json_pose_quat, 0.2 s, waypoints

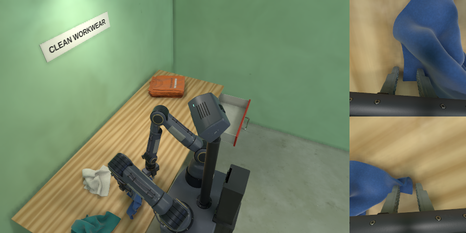R 372 -76 817, 3 7 -100, -39 -92 -8, 29. L 454 71 814, -8 2 -100, -98 17 8, 33. Base. Camera -151 623 2184, 32 -66 -68, -90 -43 -1
{"right": {"position": [0.372, -0.076, 0.817], "rotation": [0.040, -0.979, 0.202, -0.008], "gripper": 0.029}, "left": {"position": [0.454, 0.071, 0.814], "rotation": [0.024, 0.642, -0.766, -0.030], "gripper": 0.033}, "base": [0.000, 0.000, 0.000]}

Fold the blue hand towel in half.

{"right": {"position": [0.373, -0.075, 0.814], "rotation": [0.040, -0.979, 0.202, -0.007], "gripper": 0.021}, "left": {"position": [0.451, 0.072, 0.811], "rotation": [0.024, 0.638, -0.769, -0.031], "gripper": 0.025}}
